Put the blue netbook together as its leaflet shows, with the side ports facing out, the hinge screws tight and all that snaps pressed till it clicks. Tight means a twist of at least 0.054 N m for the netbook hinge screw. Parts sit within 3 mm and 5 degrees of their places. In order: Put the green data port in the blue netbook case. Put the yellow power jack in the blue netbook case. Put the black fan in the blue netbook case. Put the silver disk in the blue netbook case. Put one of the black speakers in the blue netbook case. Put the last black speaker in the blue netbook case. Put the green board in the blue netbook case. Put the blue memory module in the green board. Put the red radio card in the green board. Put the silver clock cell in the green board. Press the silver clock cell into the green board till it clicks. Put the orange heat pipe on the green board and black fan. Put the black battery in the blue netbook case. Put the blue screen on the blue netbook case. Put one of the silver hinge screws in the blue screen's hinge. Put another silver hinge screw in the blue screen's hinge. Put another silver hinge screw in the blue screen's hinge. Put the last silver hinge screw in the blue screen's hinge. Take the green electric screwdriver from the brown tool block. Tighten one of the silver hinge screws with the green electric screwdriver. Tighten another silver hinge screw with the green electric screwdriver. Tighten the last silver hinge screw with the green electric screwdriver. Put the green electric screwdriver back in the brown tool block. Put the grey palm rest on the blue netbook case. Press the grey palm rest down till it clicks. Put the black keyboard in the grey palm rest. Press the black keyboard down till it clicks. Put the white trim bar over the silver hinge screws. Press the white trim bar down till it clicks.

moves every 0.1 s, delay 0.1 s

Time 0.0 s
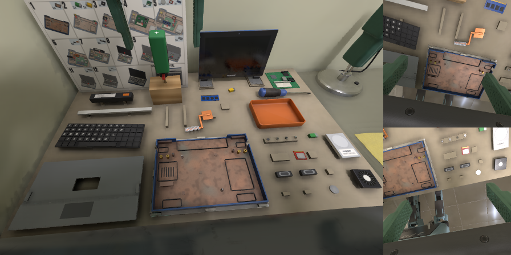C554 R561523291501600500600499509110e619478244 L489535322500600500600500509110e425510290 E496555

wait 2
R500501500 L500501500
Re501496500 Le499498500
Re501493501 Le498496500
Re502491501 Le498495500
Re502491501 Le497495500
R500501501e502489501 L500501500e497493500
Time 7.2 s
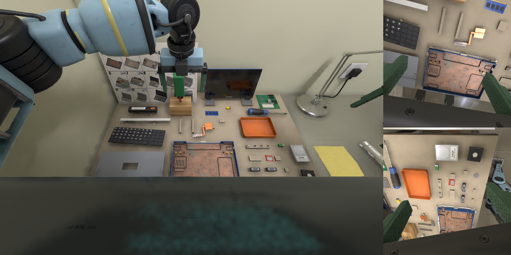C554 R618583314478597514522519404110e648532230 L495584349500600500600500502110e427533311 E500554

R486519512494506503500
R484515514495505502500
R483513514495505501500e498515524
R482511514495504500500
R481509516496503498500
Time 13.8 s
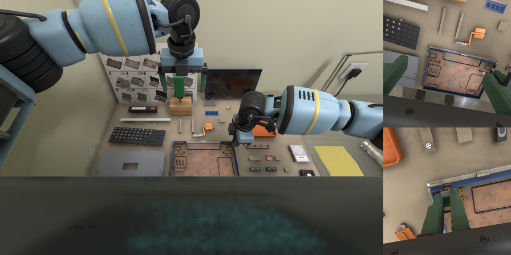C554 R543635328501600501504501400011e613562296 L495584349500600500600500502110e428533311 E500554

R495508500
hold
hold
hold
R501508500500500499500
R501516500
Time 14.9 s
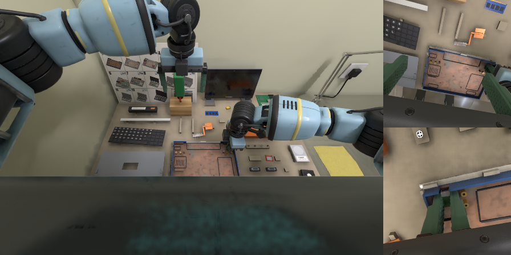C554 R541645328502600501503501400011e608567297 L495584349500600500600500502110e428533311 E500554

hold
R500501500500500500515 L499499501
R500501500500500500505 L495496507
R500500499 L489491514
R500492500 L481485523
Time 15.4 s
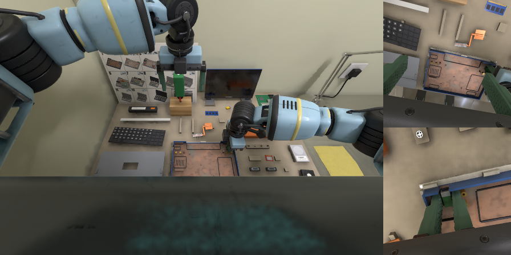C554 R541645328502600501503501400016e608567298 L494583351500600500600500502110e427533311 E500554

R500482502 L475480531
R499472508 L474479533
R498470512500500501500 L476481530
R498475515 L482486523
R498484513 L488490516
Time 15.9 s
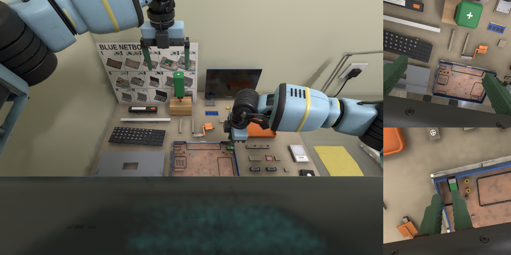C554 R541633332501600501503501400016e609563298 L481573367501600500600499502110e428529311 E500554

R498493508 L494495508
hold
hold
hold
B502498500
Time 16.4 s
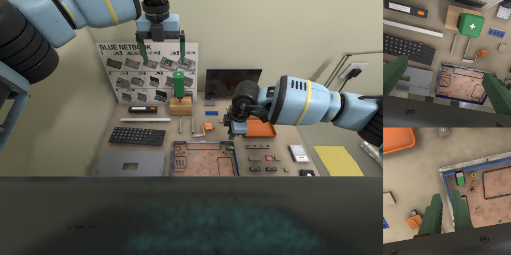C554 R540631335501600501503501400016e608561300 L479571370500600500600500501110e430528311 E500554

B509491500
B518482500
R503502502499500501500 B525476500
B527474500
B524478501
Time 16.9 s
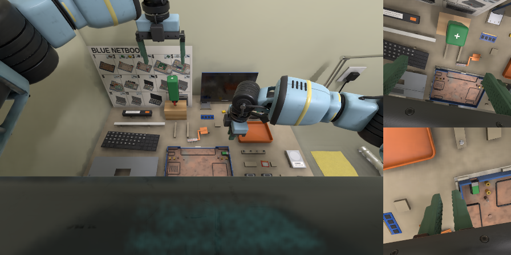C554 R541631335501600501503501400016e606561298 L479571370500600501600500501110e428528309 E500554

B516485501
hold
hold
R498499498500501500504 B500500500
R498500502500503500500
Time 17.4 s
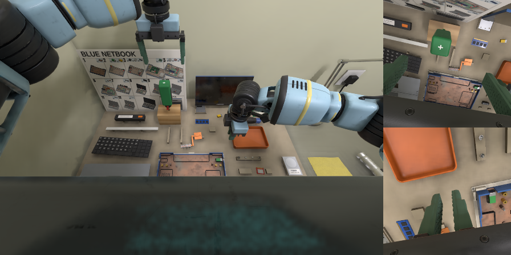C554 R541631335501600500503500400016e608561300 L479571370500600500600500502110e430528311 E500554

R499502507500507500500
R496502510500512500500
R492500510500516500500
R491500511500518500500
R493501513500518500500
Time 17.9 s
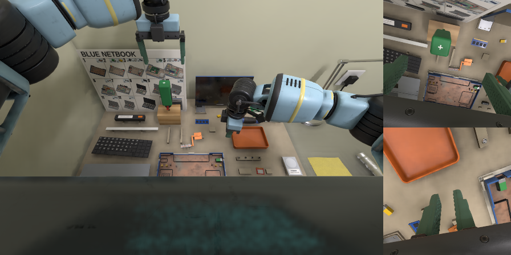C554 R538631339501600500483500401020e605562301 L479571370500600500600500502110e430528311 E500554

R494502514500518500500
R493502513500519500500
R493501513500519500500
R493501513501519500500
R494502513501519500500
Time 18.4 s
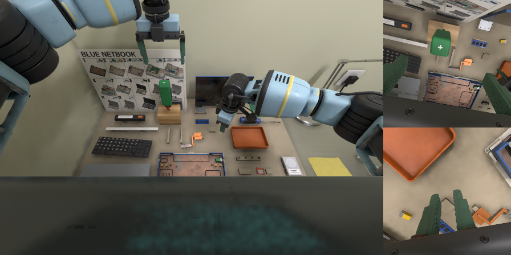C554 R534632346500600500450500413020e599564304 L479571370500600500600500502110e430528311 E500554

R494502513500518500500
R495502513500518500500
R495502513500518500500
R496502514500519500500
R496501514500519500500
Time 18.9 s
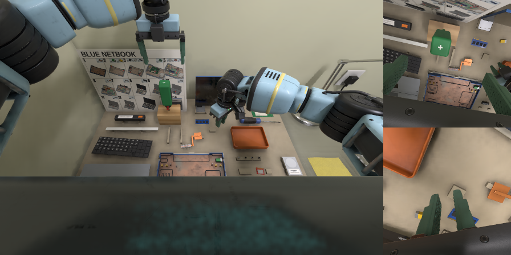C554 R531633353500600500424500435020e592565306 L479571370500600500600500502110e430528311 E500554

R498502514500519500500
R500502513501518500500
R502502513501518500500
R503502512500518500500
R503502510500519500500
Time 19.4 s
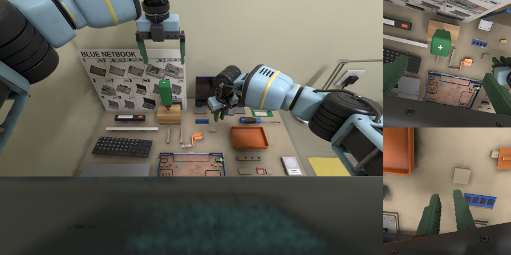C554 R531633360500600500406500465020e587566307 L479571370500600500600500502110e430528311 E500554

R503502509500519500500
R502502508500519500500
R502502507500519500500
R502502507500519500500
R502502506500518500500
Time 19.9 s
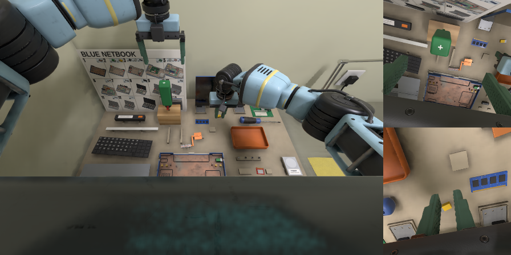C554 R532634365500600500400500500020e583567308 L479571370500600500600500502110e430528311 E500554

R502502506500518500500
R502502506500518500500
R501501506500519499500
R502501506500519499500
R502501506500518500500
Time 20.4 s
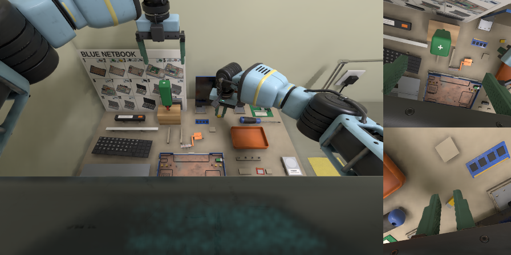C554 R533635368501600500406501534020e580568308 L479571370500600500600500502110e430528311 E500554

R502502505500518500500
R501502505500519500500
R501501505500519500500
R502501505500519500500
R501501505500518500500
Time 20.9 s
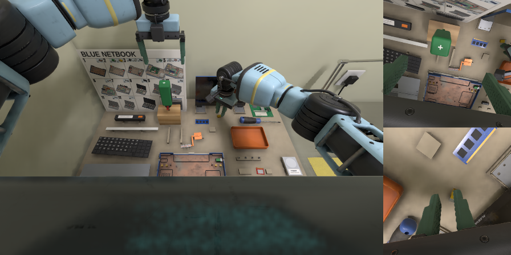C554 R534636371500600500424500565020e578568309 L479571370500600500600500502110e430528311 E500554

R501501505500518500500
R501501505500519500500
R502501505500519500500
R502502505500518500500
R501501504500517500500
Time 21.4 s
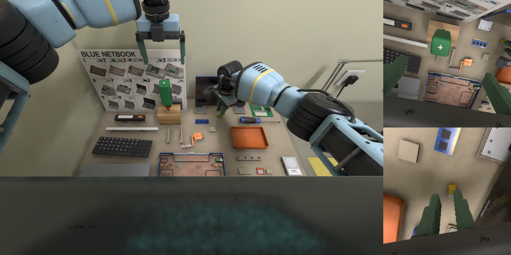C554 R534636374500600500451500587020e575568309 L479571370500600500600500502110e430528311 E500554

R501501504500516499500
R501501503500512499500
R501500502500508500500
R500500501
hold
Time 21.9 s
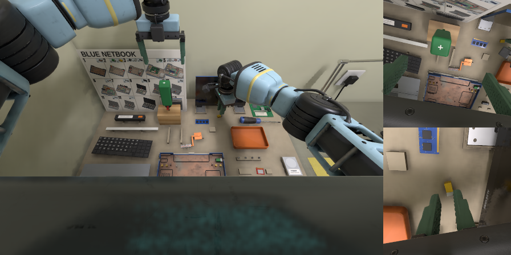C554 R535637376500600500471500596020e572569309 L479571370500600500600500502110e430528311 E500554

hold
hold
R500506500
R501512501
R500518501501499500500
R500519501
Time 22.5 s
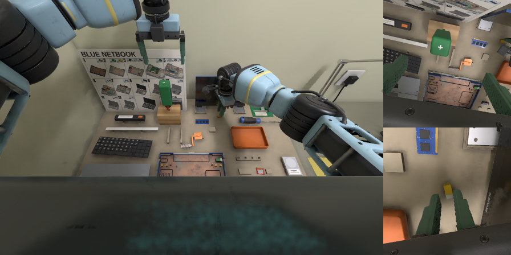C554 R535640376500600500471500596020e571570309 L479571370500600500600500502110e430528311 E500554

R500517500
R500511501
R500505500500500499500
R500502500
hold
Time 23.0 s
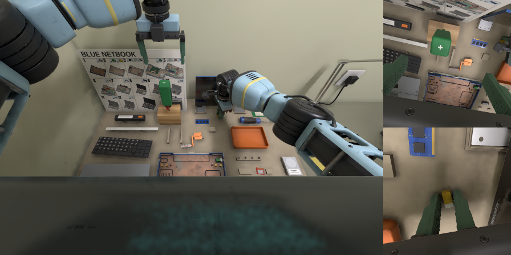C554 R535646376501600501471500596020e567572308 L479571370500600500600500502110e430528311 E500554

hold
R500500500500500500480
hold
hold
hold
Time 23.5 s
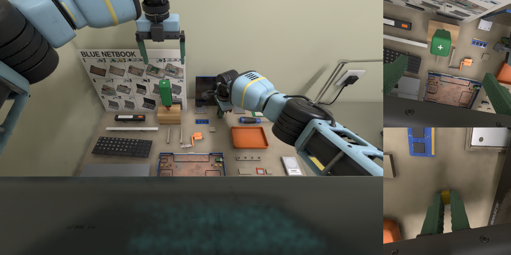C554 R535647376501600501470500596011e567572308 L479571370500600500600500502110e430528311 E500554

R500499500
R500492500
R500484500
R500476500500496500500
R499472500500492501500
R496476497500488501500
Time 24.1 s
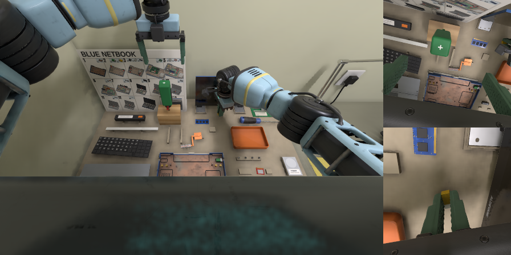C554 R535640376501600501468499595011e571570309 L479571370500600500600500502110e430528311 E500554

R494484494500484500500
R490492490500481500500
R488496488500481500500
R486497486500482500500
R485498486500482500500
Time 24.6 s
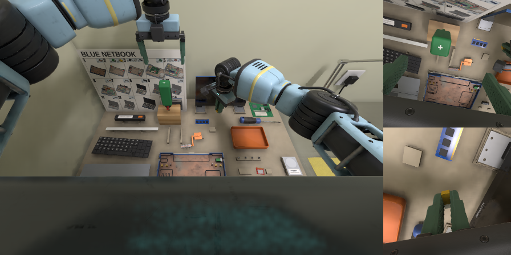C554 R531633372500600501442499582011e576567309 L479571370500600500600500502110e430528311 E500554

R485499486499481500500
R484499485499481500500
R483499484500481500500
R484500484500482500500
R484501485500482500500
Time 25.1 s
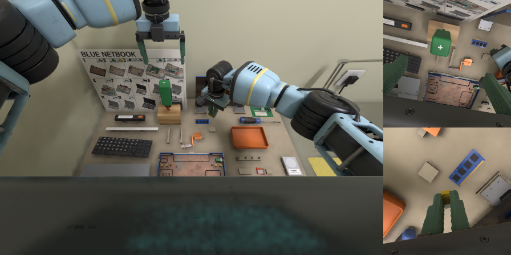C554 R523632364500600501418500557011e577567309 L479571370500600500600500502110e430528311 E500554

R483500485500482500500
R483500484500482500500
R484500484500481500500
R484500484500481500500
R484500485499481500500
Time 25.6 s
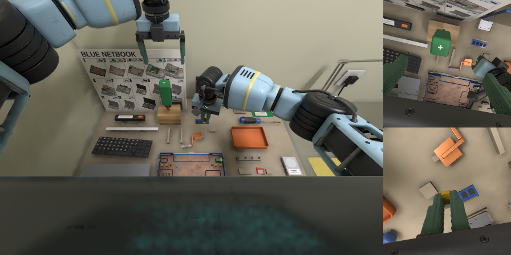C554 R514632355501600501403500526011e576568309 L479571370500600500600500502110e430528311 E500554

R484500485499481500500
R483500484500482500500
R484500484500482500500
R484500484500481500500
R484500485500482500500
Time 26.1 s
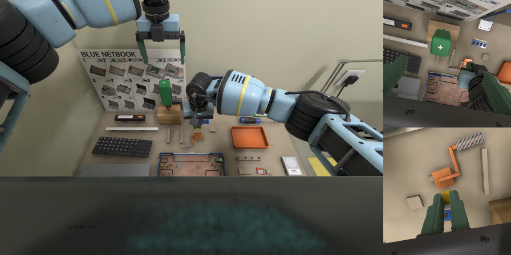C554 R506632347501600501400501491011e573568309 L479571370500600500600500502110e430528311 E500554

R483500485500482501500
R484499485500481501500
R484500484500481500500
R484500484500482500500
R484500485500482500500
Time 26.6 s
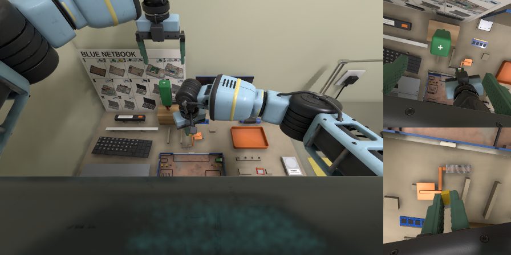C554 R497632338500600501410500457011e569568310 L479571370500600500600500502110e430528311 E500554

R484500485500482500500
R483500484500481500500
R484500485500482500500
R484500485500482500500
R484500485500482500500
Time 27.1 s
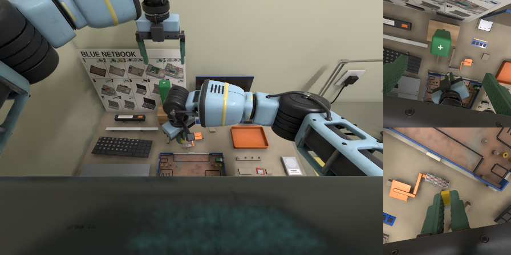C554 R489633330500600501429501429011e563568310 L479571370500600500600500502110e430528311 E500554

R484500484500481500500
R485500485500481500500
R485501485499482500500
R485502486499482500500
R485503486500481501500
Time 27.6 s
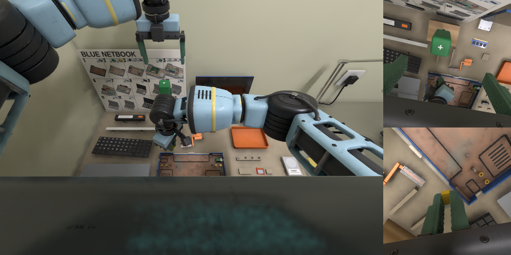C554 R481633322500600501458501409011e556567310 L479571370500600500600500502110e430528311 E500554

R487504487500482501500
R488505487500482500500
R490506490500483500500
R492508492500484500500
R496508496500488500500
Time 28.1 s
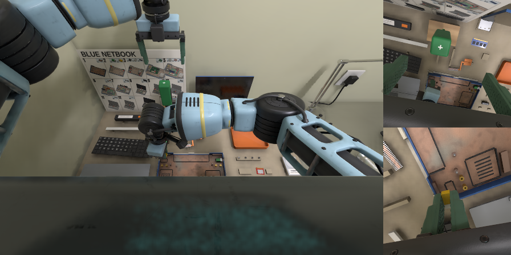C554 R474635315500600500490500400011e550568308 L479571370500600500600500502110e430528311 E500554

R499507499500492500500
R500504500
R500501500500499500500
hold
hold
R500508500
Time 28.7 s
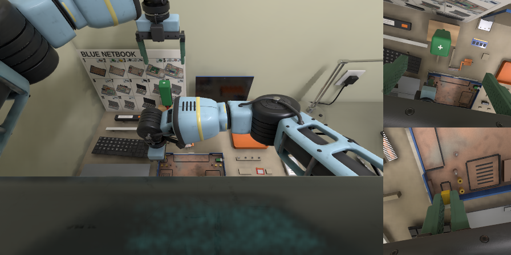C554 R473638314500600500504500400011e549569308 L479571370500600500600500502110e430528311 E500554

R500516500501500500500
R500518500
R500513501
R500508500
R500503500
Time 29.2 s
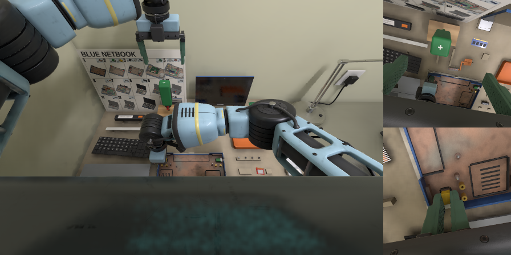C554 R473644314500600501504501400011e548572307 L479571370500600500600500502110e430528311 E500554

hold
hold
R500500500500500500514
R500500500500500500505
hold
hold
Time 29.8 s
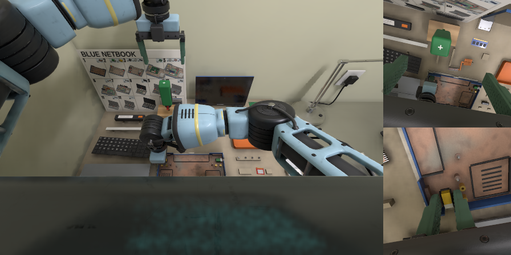C554 R473645314500600501504501400016e548572306 L479571370500600500600500502110e430528311 E500554

R500496500
R500487500
R505478499
R515474497500501500500
R528477494
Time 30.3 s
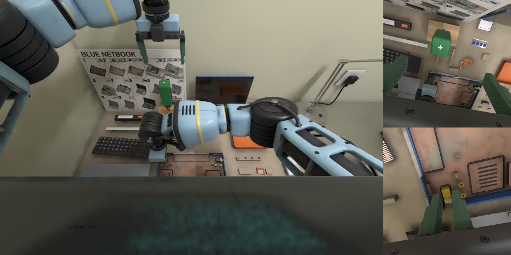C554 R474640313500600501504501400016e549570308 L479571370500600500600500502110e430528311 E500554

R541488491500501500500
R549496489
R552500488499501500500
R552500488
R552501488500501499500e549494493
